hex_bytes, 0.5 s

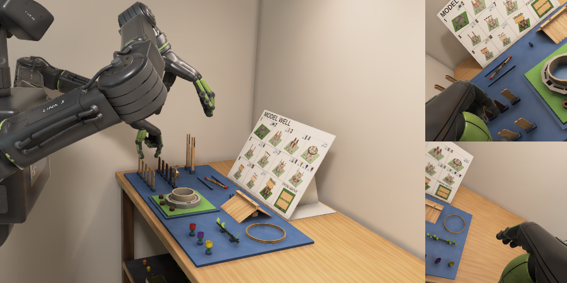R -60 209 1034, 0 100 0, 99 0 15, 96, tips 15 -12 123, 21 106 124, 4 106 125, -13 107 122, -28 104 102. L -198 463 1493, 0 100 0, -91 0 -41, 22, tips 15 -20 125, 16 -70 126, 6 -44 74, -10 -40 66, -22 -38 59. Base. Camera 601, 1 26 96, 100 -4 0

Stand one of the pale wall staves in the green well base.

8008008008008008000008008008008008008008008008008008008008008008008017F88487FC8047F2CFA8017F27FE7F28018007F78017FF8018057FA800800800800800800
